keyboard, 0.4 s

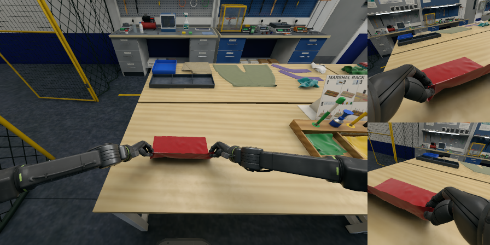R 127 550 334, -53 85 0, 0 0 100, 0, tips 12 38 102, 17 46 105, 3 47 104, -10 42 102, -23 44 92. L -152 549 338, 53 85 -1, 0 -1 -100, 0, tips 13 -38 103, 18 -48 104, 4 -48 104, -11 -44 102, -23 -46 91. Base. Head 0 45. Camera 637, 0 71 71, 100 0 0

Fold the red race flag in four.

R> a3 r9 w11 k1 l1 L> a3 r11 w10 k1 j1
